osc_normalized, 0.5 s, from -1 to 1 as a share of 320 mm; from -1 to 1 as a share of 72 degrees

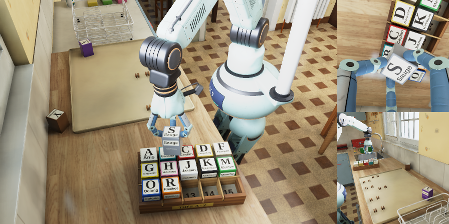R 415 362 185, -11 1 -99, 40 92 -4, 40, tips 0 -20 142, 30 11 145, -30 12 145. Base. Camera 575 886 764, -20 -70 -68, -96 27 0

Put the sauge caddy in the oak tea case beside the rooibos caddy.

[-0.062, 0.296, -0.062, 0.017, 0.004, 0.172, 0.64, 0.000, -0.003, 0.002, 0.000, 0.000, -0.003, 0.000, 0.000, 0.000, 0.000, 0.000, 0.000]
